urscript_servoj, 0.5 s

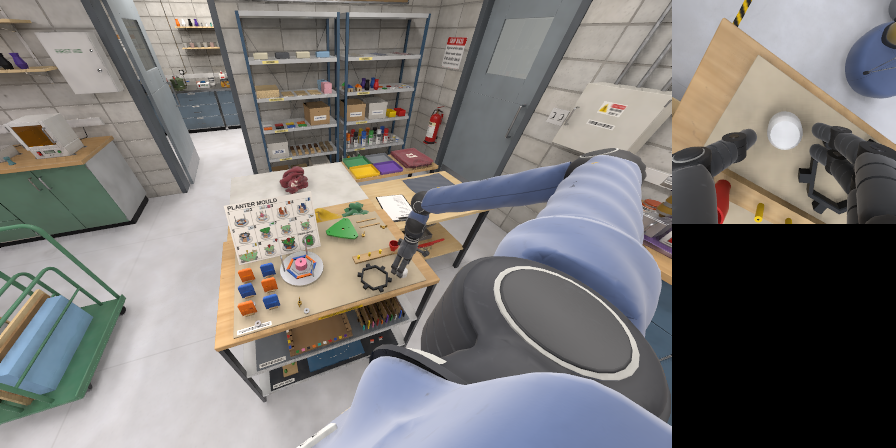R joints 92 94 -126 105 -57 -8 0, 411 -743 915, 0 1 -100, -13 99 1, 71, tips 0 -47 177, 15 46 178, -15 46 178. Torso joints 930. Base. Camera 116 -68 1755, 57 -50 -65, -66 -75 0
servoj([1.6062, 1.6475, -2.2019, 1.8280, -0.9881, -0.1457, 0.0066])
rq_move(137)
set_thumb([0.000, -0.047, 0.177])
set_index([0.015, 0.046, 0.178])
set_middle([-0.015, 0.046, 0.178])
set_torso([0.930])
set_base([0.000, 0.000, 0.0000])

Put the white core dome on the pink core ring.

servoj([1.5711, 1.6211, -2.2269, 1.8073, -0.9248, -0.1438, 0.0068])
rq_move(134)
set_thumb([0.000, -0.048, 0.177])
set_middle([-0.015, 0.047, 0.178])
set_base([0.000, 0.000, -0.0001])
